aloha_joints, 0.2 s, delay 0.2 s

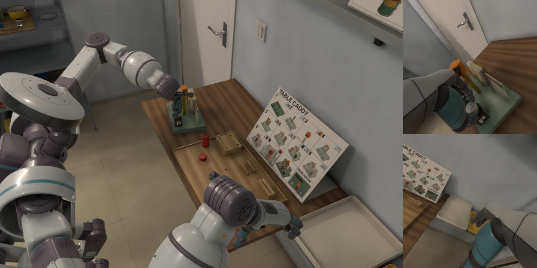R joints 112 75 -38 105 79 -95 24, 675 -497 337, 0 0 -100, 100 0 0, 119, tips 21 -14 152, 30 130 154, 6 130 155. L joints 143 64 -105 126 68 -111 129, 634 361 104, 0 1 -100, -30 -95 0, 23, tips 21 -35 153, 33 -79 155, 9 -78 154. Torso joints 284. Camera 386 -908 1122, 21 71 -67, 96 -28 0
[2.495, 1.109, -1.832, 2.195, 1.193, -1.940, 2.254, 0.19, 0.021, -0.035, 0.153, 0.033, -0.079, 0.155, 0.009, -0.078, 0.154, 1.956, 1.307, -0.665, 1.840, 1.383, -1.658, 0.426, 1.00, 0.021, -0.014, 0.152, 0.030, 0.130, 0.154, 0.006, 0.130, 0.155, 0.284]

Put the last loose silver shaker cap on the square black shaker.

[2.479, 1.108, -1.836, 2.194, 1.180, -1.931, 2.260, 0.07, 0.022, -0.043, 0.151, 0.033, -0.074, 0.154, 0.009, -0.075, 0.153, 1.956, 1.307, -0.665, 1.840, 1.383, -1.658, 0.426, 1.00, 0.021, -0.013, 0.152, 0.030, 0.130, 0.154, 0.006, 0.130, 0.155, 0.284]
